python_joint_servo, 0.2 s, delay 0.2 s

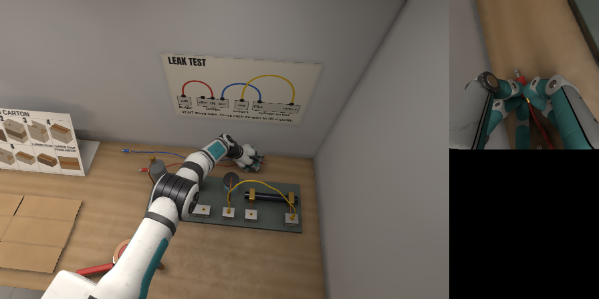R joints -1 87 44 -56 40 -74, 833 -124 21, 34 -53 -77, -32 71 -63, 13, tips 0 -14 143, 10 -4 141, 10 10 143, -10 10 143, -10 -4 142. Torso joints 788. Base. Camera 235 -199 1069, 49 19 -85, 37 -93 0
arm.servo_j([-0.014, 1.518, 0.771, -0.980, 0.704, -1.289])
arm.gripper.move(0.013)
arm.move_thumb(0.000, -0.014, 0.143)
arm.move_index(0.010, -0.004, 0.141)
arm.move_middle(0.010, 0.010, 0.143)
arm.move_ring(-0.010, 0.010, 0.143)
arm.move_little(-0.010, -0.004, 0.142)
torso.move(0.788)
base.move(0.000, 0.000, 0.000)

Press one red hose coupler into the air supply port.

arm.gripper.move(0.000)
arm.move_thumb(0.000, -0.012, 0.143)
arm.move_index(0.007, -0.003, 0.141)
arm.move_middle(0.004, 0.006, 0.140)
arm.move_ring(-0.004, 0.006, 0.140)
arm.move_little(-0.007, -0.003, 0.141)
